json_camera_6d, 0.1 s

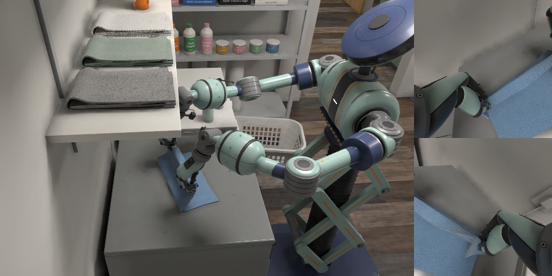R -143 32 1465, 17 72 67, -92 36 -15, 0, tips 15 41 124, 22 54 127, 5 45 122, -13 47 122. L -56 165 1298, 17 72 67, 92 -36 15, 0, tips 22 -43 123, 24 -58 127, 5 -49 124, -12 -47 122. Camera 1036, 2 -78 -62
{"right": {"position": [-0.143, 0.032, 1.465], "rotation": [0.349, 0.590, -0.728, -0.921, 0.359, -0.151], "gripper": 0.000, "thumb": [0.015, 0.041, 0.124], "index": [0.022, 0.054, 0.127], "middle": [0.005, 0.045, 0.122], "ring": [-0.013, 0.047, 0.122]}, "left": {"position": [-0.056, 0.165, 1.298], "rotation": [-0.355, -0.591, 0.724, 0.919, -0.364, 0.153], "gripper": 0.000, "thumb": [0.022, -0.043, 0.123], "index": [0.024, -0.058, 0.127], "middle": [0.005, -0.049, 0.124], "ring": [-0.012, -0.047, 0.122]}}

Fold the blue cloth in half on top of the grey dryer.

{"right": {"position": [-0.139, 0.033, 1.469], "rotation": [0.350, 0.590, -0.728, -0.921, 0.360, -0.151], "gripper": 0.000, "thumb": [0.020, 0.073, 0.106], "index": [0.019, 0.029, 0.115], "middle": [0.004, 0.042, 0.120], "ring": [-0.013, 0.047, 0.122]}, "left": {"position": [-0.054, 0.167, 1.302], "rotation": [-0.355, -0.591, 0.725, 0.919, -0.365, 0.153], "gripper": 0.000, "thumb": [0.020, -0.072, 0.107], "index": [0.019, -0.034, 0.115], "middle": [0.005, -0.042, 0.120], "ring": [-0.012, -0.048, 0.122]}}
